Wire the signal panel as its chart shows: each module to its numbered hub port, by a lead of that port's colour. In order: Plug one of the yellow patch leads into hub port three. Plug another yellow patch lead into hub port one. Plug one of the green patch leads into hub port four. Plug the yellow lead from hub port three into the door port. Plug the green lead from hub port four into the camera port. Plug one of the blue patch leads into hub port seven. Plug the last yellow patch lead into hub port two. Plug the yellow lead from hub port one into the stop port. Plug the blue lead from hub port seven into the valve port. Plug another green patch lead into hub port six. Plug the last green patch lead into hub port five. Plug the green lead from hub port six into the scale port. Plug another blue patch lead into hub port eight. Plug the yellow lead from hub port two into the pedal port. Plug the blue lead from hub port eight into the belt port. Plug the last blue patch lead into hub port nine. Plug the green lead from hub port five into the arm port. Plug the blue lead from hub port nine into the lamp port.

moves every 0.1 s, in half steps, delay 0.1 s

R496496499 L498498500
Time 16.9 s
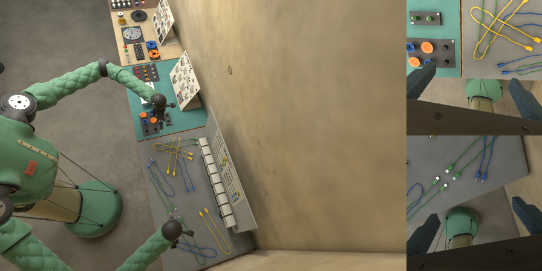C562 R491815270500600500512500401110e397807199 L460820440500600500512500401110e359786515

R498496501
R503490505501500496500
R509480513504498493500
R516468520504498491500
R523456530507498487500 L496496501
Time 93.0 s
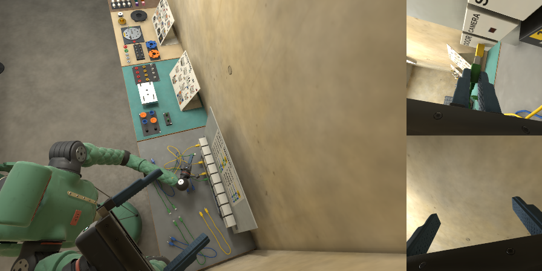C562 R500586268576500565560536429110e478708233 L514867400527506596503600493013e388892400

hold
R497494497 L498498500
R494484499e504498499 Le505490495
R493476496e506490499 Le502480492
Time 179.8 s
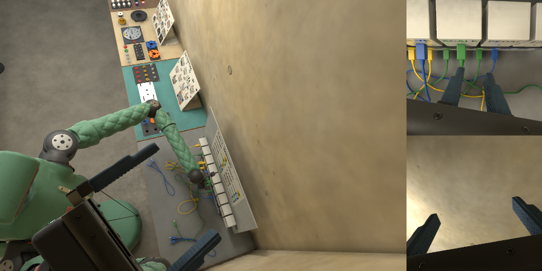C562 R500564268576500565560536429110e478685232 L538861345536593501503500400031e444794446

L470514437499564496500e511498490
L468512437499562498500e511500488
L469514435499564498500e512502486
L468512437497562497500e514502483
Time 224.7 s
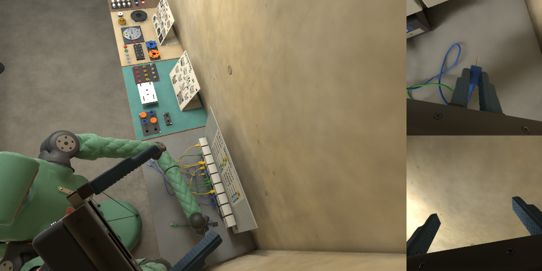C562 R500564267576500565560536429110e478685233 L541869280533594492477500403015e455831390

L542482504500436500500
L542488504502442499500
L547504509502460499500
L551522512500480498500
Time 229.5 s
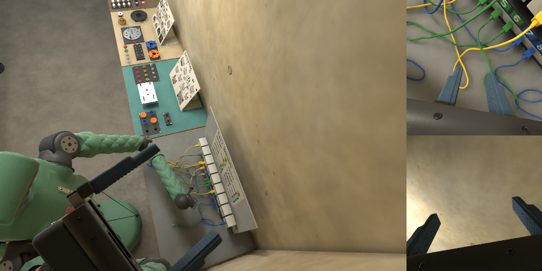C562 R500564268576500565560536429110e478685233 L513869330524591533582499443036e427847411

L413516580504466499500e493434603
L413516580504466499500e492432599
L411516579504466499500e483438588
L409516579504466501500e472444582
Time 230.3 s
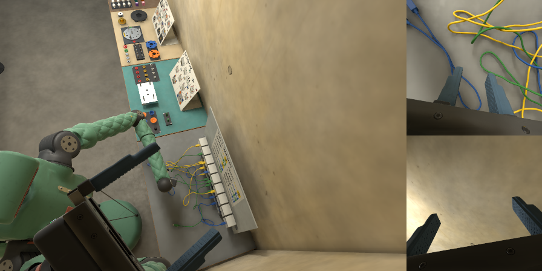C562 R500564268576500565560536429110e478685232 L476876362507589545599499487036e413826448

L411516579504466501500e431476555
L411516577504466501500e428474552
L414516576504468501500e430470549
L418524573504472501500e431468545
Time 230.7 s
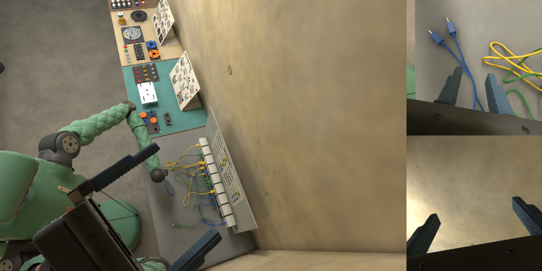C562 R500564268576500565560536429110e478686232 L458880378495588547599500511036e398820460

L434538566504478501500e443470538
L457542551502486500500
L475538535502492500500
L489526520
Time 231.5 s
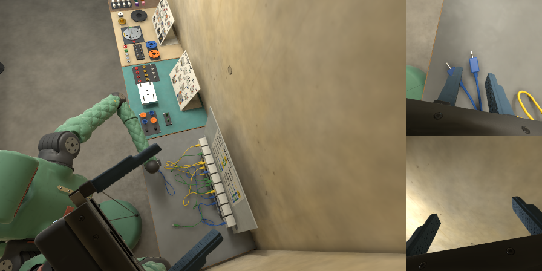C562 R501564268576500565560536429110e479686232 L443891395486587548596500528036e383813470

hold
hold
L499496496
hold
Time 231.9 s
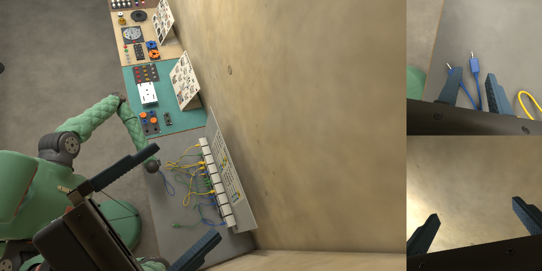C562 R500564268576500565560536429110e478686232 L443891395486587548596500528036e383813470

hold
hold
L497498497
L496500499
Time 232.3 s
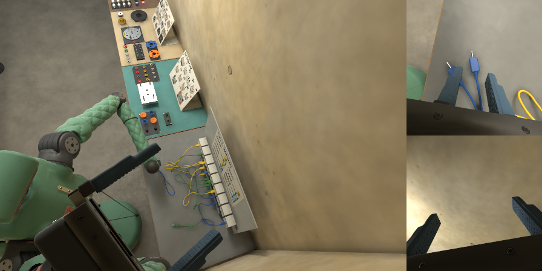C562 R501564268576500565560536429110e478686232 L443891394486587548596500528036e383813469

L495510503
L496522509
L494534515
L494540517
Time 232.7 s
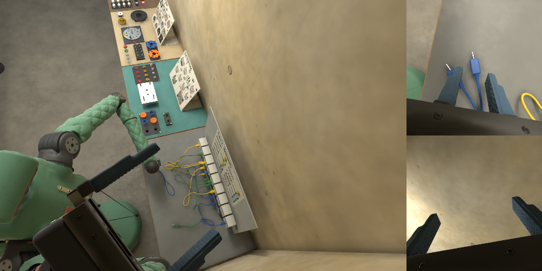C562 R500564268576500565560536429110e478686232 L443894396486587548596500528036e382814469

L492536515500498500500
L495526511
L497512505
L498502501
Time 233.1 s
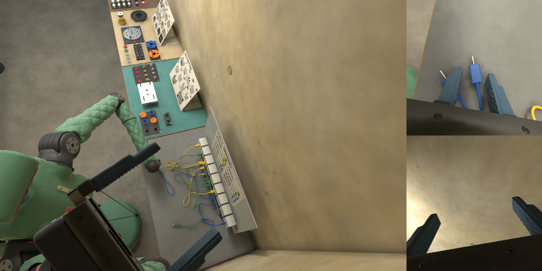C562 R500564268576500565560536429110e478686232 L442902399485587548596500529036e380814469

hold
L499496498500500500464
hold
hold
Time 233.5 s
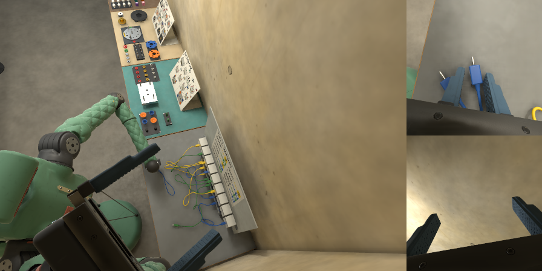C562 R500564268576500565560536429110e478686232 L442902399485587548596500529019e380814469

L498498500
L499496498
L500484492
L502470484e517500496
L506454475
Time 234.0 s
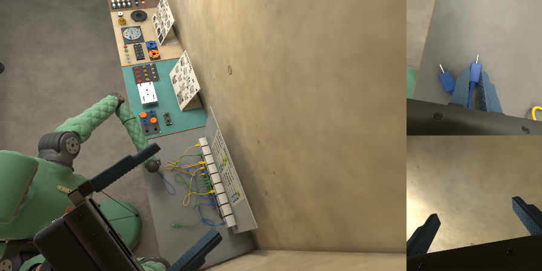C562 R500564268576500565560536429110e478686232 L442901399485587548596500529015e380814469

L508442469
L507448471
L503462478
L501480488
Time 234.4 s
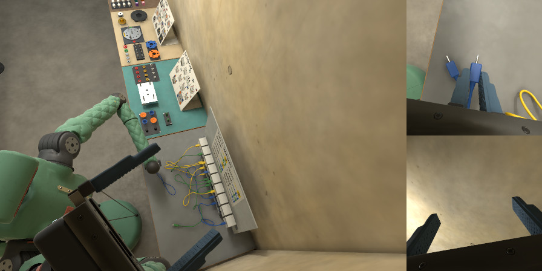C562 R501564268576500565560536429110e478686232 L444891393486587548596500529015e383814469

hold
hold
hold
L501482494500504500500
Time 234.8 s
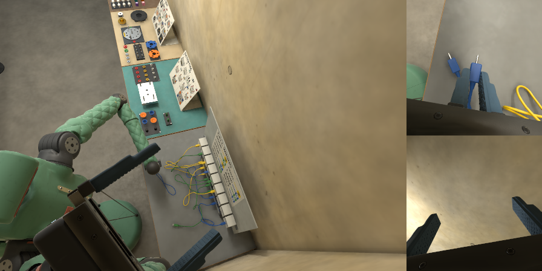C562 R500564268576500565560536429110e478686232 L444889392485587548596500529015e384815468

L510462486500506500500
L523442473500512500500
L534432461500518500500e549502483
L541440448500524500500e573494479
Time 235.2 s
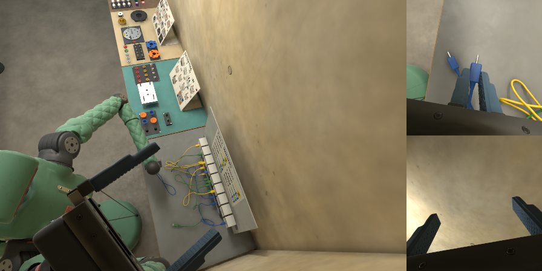C562 R500564268576500565560536429110e478686232 L447883390488587548597500524015e387815468

L550452440502526500500e597484474
L554470431500530500500e602488463
L561484420500536500500e596504451
L565492411500542500500e591518440
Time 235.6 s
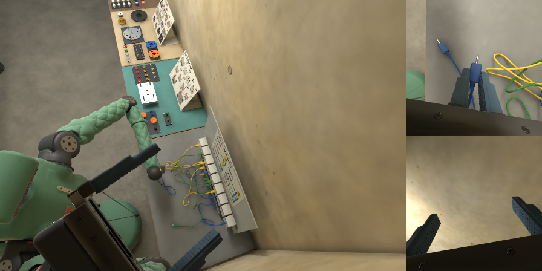C562 R501564268576500565560536429110e479686232 L457873378497587550600500506015e404813463

L568496407500542500500e584522436
L566496407498542500500e580518435
L566496407499542498500e575512436
L566498409499542498500e573508438
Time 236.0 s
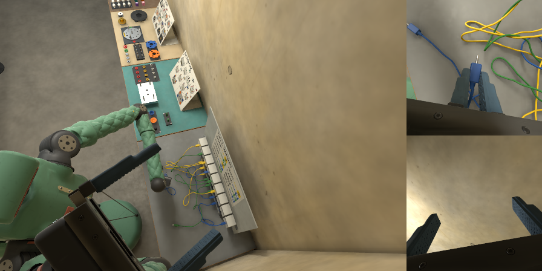C562 R501564268576500565560536429110e478685232 L472873360511587549597501476015e421816450

L567498409500540500500e571502437
L565498411500540500500e569498437
L567494409498542500500e565494438
L566498409498542500500e562492441
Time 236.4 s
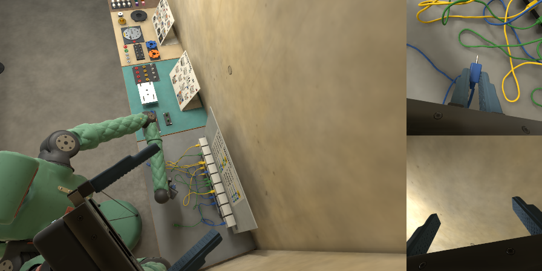C562 R501564268576500565560536429110e478685232 L487872341525587543586501448015e436817437

L566496407498542500500e560490439
L566496409499540498500e556488438
L566496409499540498500e554484439
L568500414500540500500
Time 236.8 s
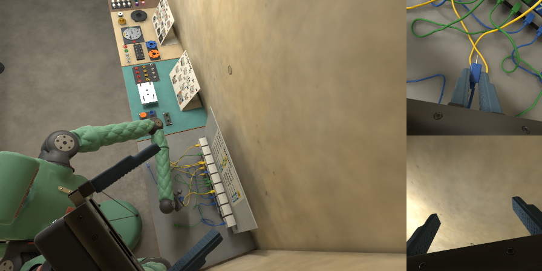C562 R501564268576500565560536429110e478685233 L501872322537587533566500425015e449815425

L576504418500540500500
L584512436498534500500e539484452
L591522456498528500500e532486461
L600530477498520500500e525490465
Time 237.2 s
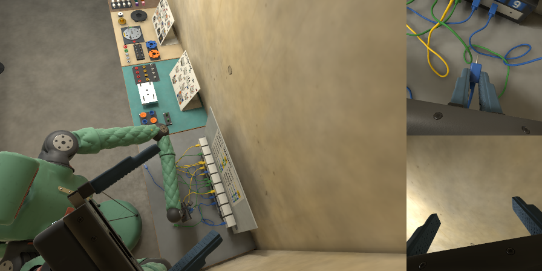C562 R501564267576500565560536429110e478685233 L517874306545587522544501410015e458812414

L597538497498514500500e518496469
L597544509498510500500e513500470
L585550513498506500500e512506468
L569556513499504498500
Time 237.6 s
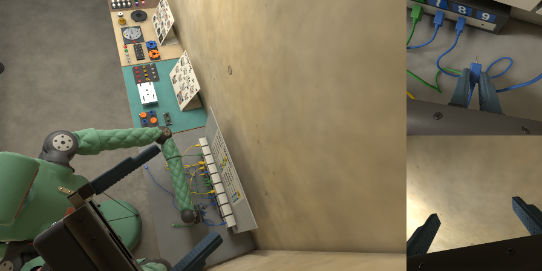C562 R501564267576500565560536429110e478685233 L538882304547587516533500405015e462810408

L547558511
L532548512
L528526513
L522508510
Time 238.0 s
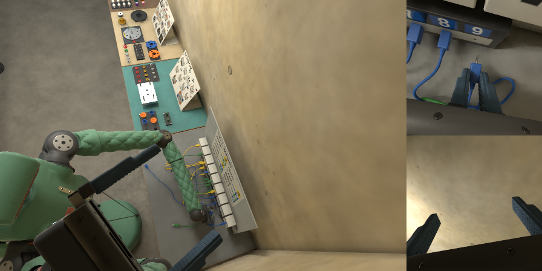C562 R501564267576500565560536429110e478685233 L550894306548587515531500405015e463813404

L509502504
hold
hold
hold
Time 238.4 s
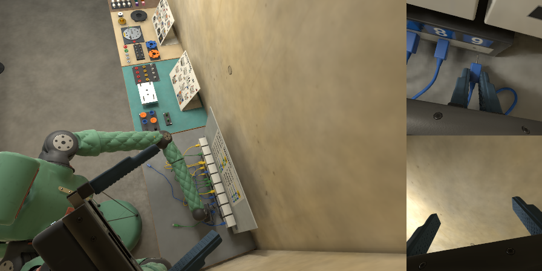C562 R500564267576500565560536429110e478685233 L554895307548586515531500405015e463813403

L500496508502500500500
L502496517e505494495
L506496516e507492496
L510496509
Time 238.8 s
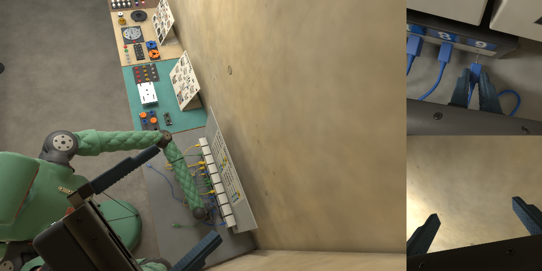C562 R501564267576500565560536429110e478685233 L554895310548586516531500405015e463813404

L515496506
L517496504
L518498509
L518498509
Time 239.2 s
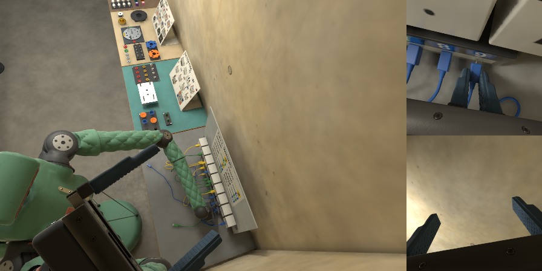C562 R500564267576500565560536429110e478685233 L557895311547587516531500405015e464812404

L515498506
L511498505
L503498503
L498498501
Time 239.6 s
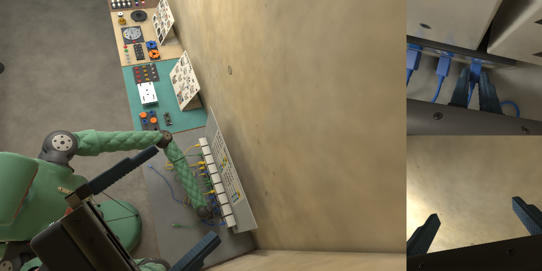C562 R500564267576500565560536429110e478685233 L559895311547587516531500405015e464812403

L496498501
L494496501
hold
hold
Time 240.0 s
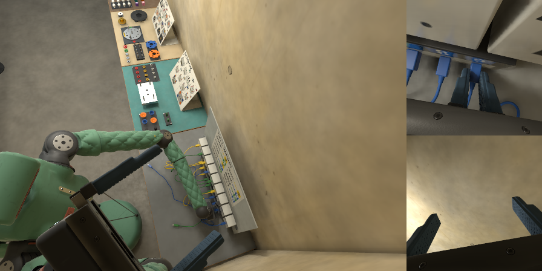C562 R501564267576500565560536429110e478685233 L559895311548586515530500405015e464812404

L494496501500500500516
hold
hold
hold
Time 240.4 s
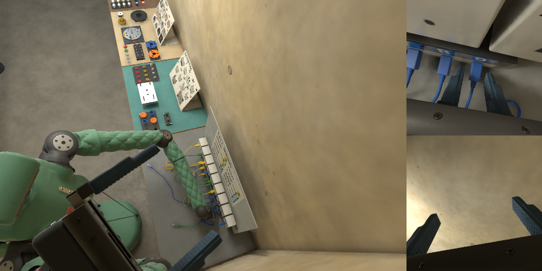C562 R500564267576500565560536429110e478685233 L558895311548586515530500405031e464812404

L495490497
L487476495
L473458491500506500500e507484506
L458442486500518500500
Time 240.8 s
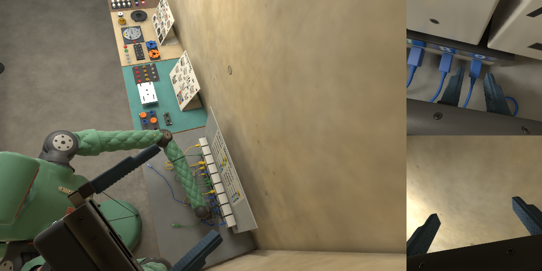C562 R501564268576500565560536429110e478685233 L556892311548586515530500405031e464811405

L453446482500534502500
L455468483501550504500
L465488485501560504500e498472534
L467496484499564504500e501468531
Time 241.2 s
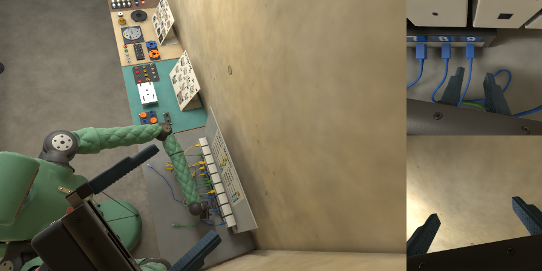C562 R500564268576500565560536429110e478685233 L548884307549587502503501400031e463806413

L467498484499566504500e502468527
L467496484501566504500e502468525
L465494483501566502500e506466518
L463494483501566502500e509464513
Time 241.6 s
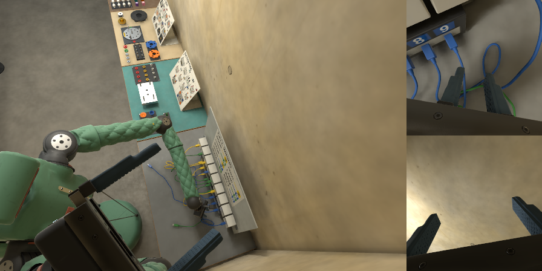C562 R501564268576500565560536429110e478685233 L541884304543588481458501409031e462798421

L463494483501564504500e513462505
L465494483501564504500e517462498
L465496483501564502500e518464492
L465496483501566502500
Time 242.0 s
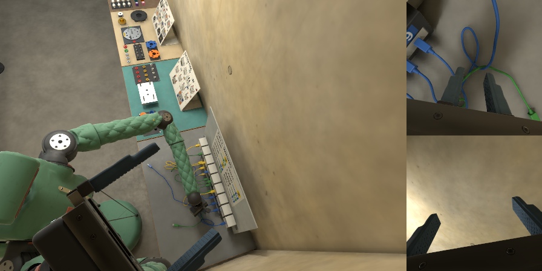C562 R500564268576500565560536429110e478685233 L534883301528589465422501438031e463790425

L464496481503566503500
L465494483503564503500
L465494483504564501500
L465494485502564500500
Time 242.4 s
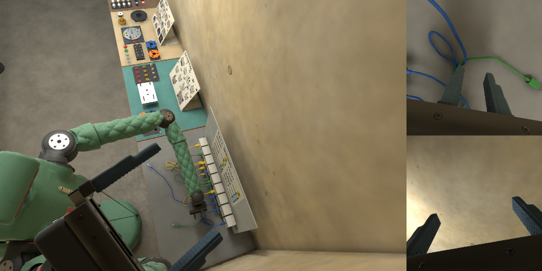C562 R501564268576500565560536429110e478685233 L527883298509590458402500480031e466784423

L461494482502566500500e516506469
L463494485504566501500e519506464
L465494485504566499500e521508458
L465496485504566499500e519510457
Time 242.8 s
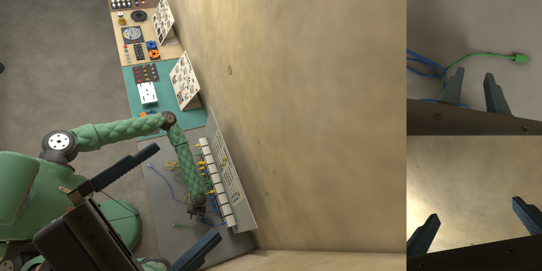C562 R500564268576500565560536429110e478685233 L520882295489591461404500526031e469783419

L465494483502564499500e522506452
L465496485502564499500
L465494485503564497500
L463496485503566497500
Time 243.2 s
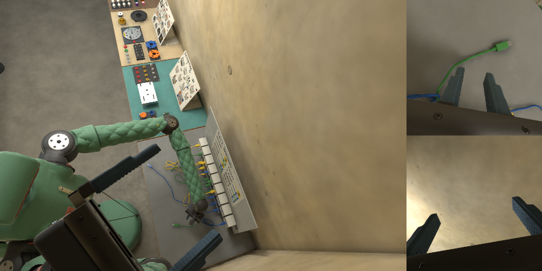C562 R501564268576500565560536429110e478685233 L513882292474592471426500567031e472783413

L464496487503564497500e523498446
L464496487502564499500e524496444
L465494485503566497500e522498444
L465496485503564497500e520500445
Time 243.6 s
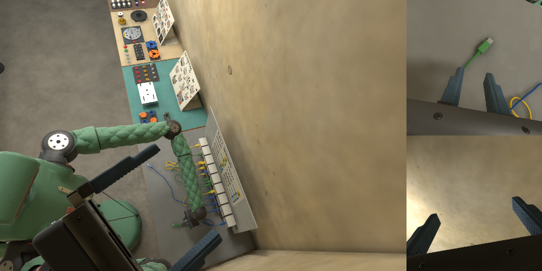C562 R500564268576500565560536429110e478685233 L506881289466593486464500593031e477781404

L464506489501560496500e517502448
L461528492500552498500e511514453
L464540495500536498500e505524462
L473540500500518498500e500528473
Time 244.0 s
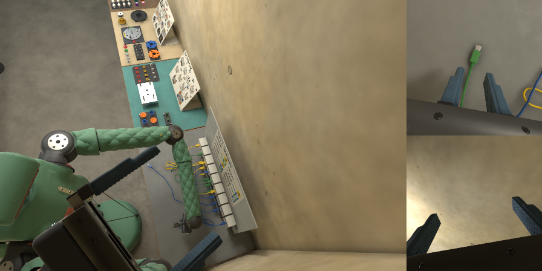C562 R500564267576500565560536429110e478685233 L499885286465594501504500600031e480781396

L484526500
L492512500500500500500
hold
hold
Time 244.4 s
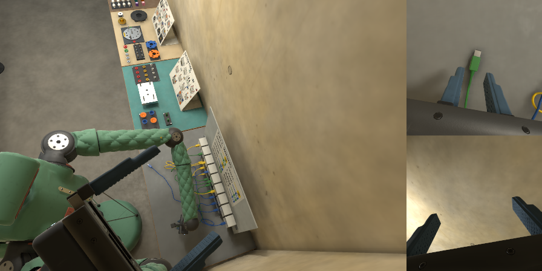C562 R500564267576500565560536429110e478685233 L496890286466594503509500600031e480784393

hold
hold
L498498501
L497498503
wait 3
L494510501500502500500
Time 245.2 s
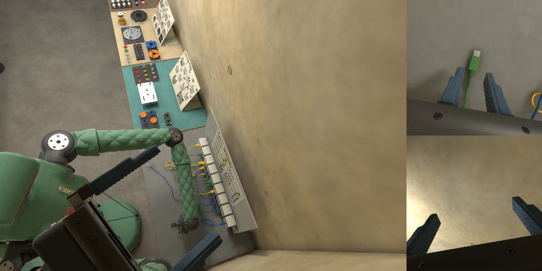C562 R500564267576500565560536429110e478685233 L496891287466594503508500600031e480784394

L490526500
L485538501500504500500
L485542501500504500500
L485538501500504500500e497526479
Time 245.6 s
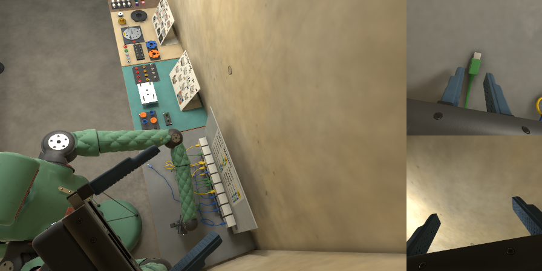C562 R500564267576500565560536429110e478685233 L495895286466594503510500599031e479787393

L488530499500504500500
L494514499
L496506501
hold
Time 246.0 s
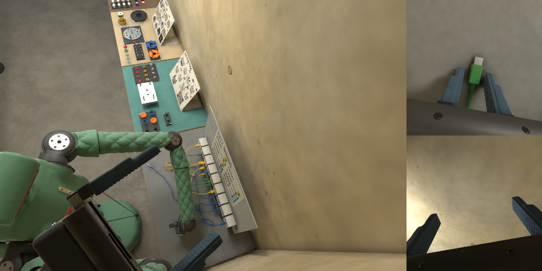C562 R501564267576500565560536429110e478685233 L493902286465594504513500599031e478791390

L498498501500500498469
L498496500
hold
hold
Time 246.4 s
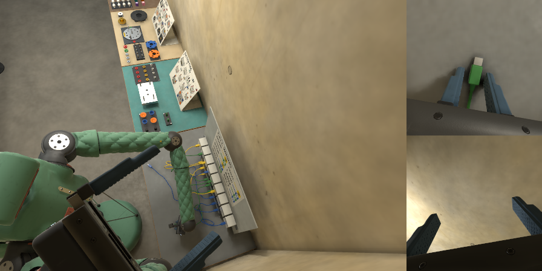C562 R500564267576500565560536429110e478685233 L493902286466594505513500599023e478791391

hold
hold
L498496501
L502484500
L509468498500498500500
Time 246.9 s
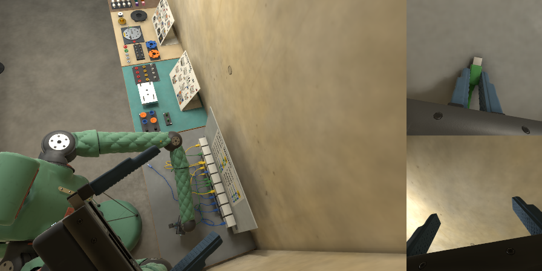C562 R501564267576500565560536429110e478685233 L493902286466594505513500599015e478791391

L517448498
L519440498500498500500
L517444498500498500500e509476498
L513460499e508482494
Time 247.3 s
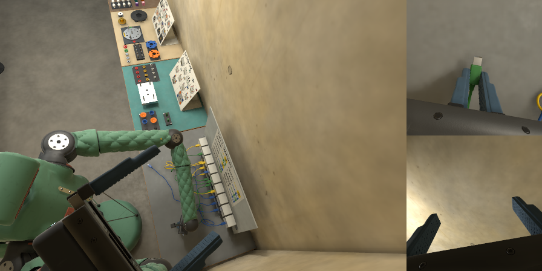C562 R500564267576500565560536429110e478685233 L497892286466594504511500599015e479786392

L506478499
hold
hold
hold
L502488500500490500500
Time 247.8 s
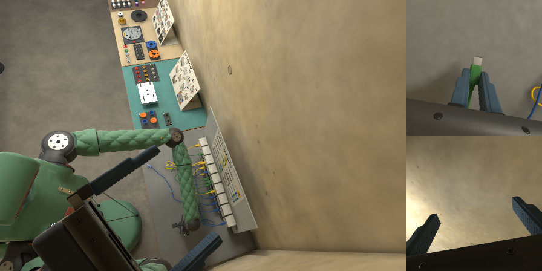C562 R501564267576500565560536429110e478685233 L498888286466594504511500599015e480783392

L506478501500478500500
L516468504500462500500
L521466505498450500500e490498531
L525472508498442500500e490498533
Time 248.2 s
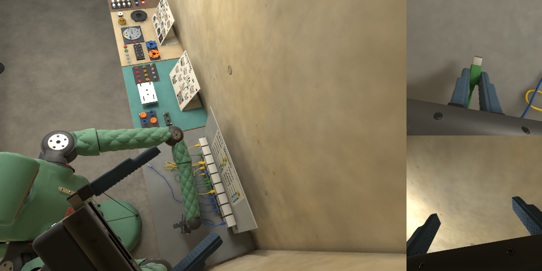C562 R501564267576500565560536429110e478685233 L500885286466594499496500600015e480782396

L527480507500438500500e488502532
L526486504500436500500e487510528
L528486505500436500500e487508528
L527486507500438500500e488506526
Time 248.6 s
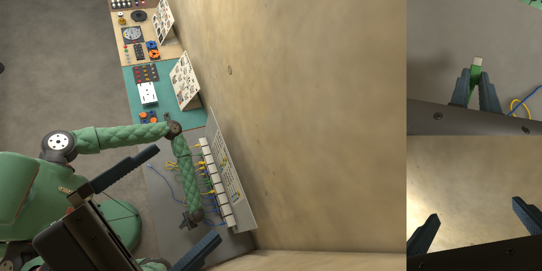C562 R500564268576500565560536429110e478685233 L506881287470594484454500589015e477781404

L527486507500438500500e488504524
L528486505500436500500e488504522
L528486505500436500500e491502518
L528488505500438498500
